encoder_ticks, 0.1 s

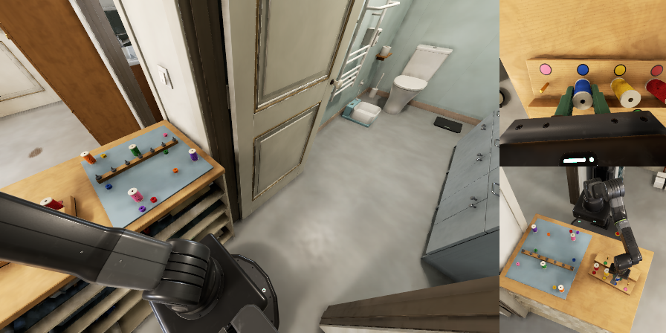R joints -39 51 55 0 75 42, 591 354 59, 0 0 -100, -4 -100 0, 29. Torso joints 396. Base. Head -45 48. Camera -113 -54 576, 47 -47 -74, -71 -71 0
1599,2623,2674,2049,2897,2524,29,396,0,0,2048,1535,2595

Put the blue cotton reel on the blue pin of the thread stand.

1599,2625,2675,2049,2893,2523,19,396,0,0,2048,1535,2595
